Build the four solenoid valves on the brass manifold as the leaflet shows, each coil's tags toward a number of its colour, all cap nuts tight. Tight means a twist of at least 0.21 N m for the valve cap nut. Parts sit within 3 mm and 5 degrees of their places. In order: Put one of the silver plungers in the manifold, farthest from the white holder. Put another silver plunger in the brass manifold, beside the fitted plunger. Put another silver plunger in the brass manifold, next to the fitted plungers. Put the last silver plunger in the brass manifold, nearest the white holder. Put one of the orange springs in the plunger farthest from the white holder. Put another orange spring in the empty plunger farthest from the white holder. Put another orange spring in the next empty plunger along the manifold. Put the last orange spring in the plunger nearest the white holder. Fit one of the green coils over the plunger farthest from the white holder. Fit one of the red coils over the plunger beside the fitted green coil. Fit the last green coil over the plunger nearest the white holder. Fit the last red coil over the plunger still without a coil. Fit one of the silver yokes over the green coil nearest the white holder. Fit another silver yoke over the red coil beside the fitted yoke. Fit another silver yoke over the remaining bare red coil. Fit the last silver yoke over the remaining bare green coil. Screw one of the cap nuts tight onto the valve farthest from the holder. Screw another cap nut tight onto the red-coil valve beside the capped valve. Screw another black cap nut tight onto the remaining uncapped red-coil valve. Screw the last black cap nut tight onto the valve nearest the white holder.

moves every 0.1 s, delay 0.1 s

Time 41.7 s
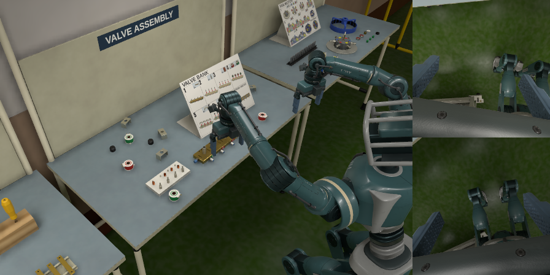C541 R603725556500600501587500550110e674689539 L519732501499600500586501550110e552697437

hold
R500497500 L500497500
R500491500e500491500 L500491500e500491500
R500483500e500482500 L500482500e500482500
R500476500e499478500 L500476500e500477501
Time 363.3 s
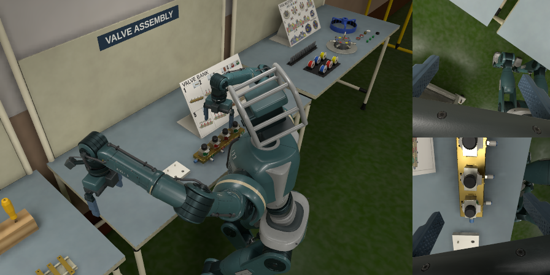C541 R513761574500600500589500455110e566728623 L426715427499600500538501593110e491681397

hold
hold
hold
hold
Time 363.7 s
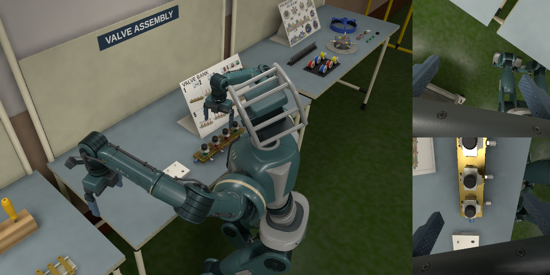C541 R513761574500600500589500455110e566728623 L426715427499600500538501593110e491681397

done
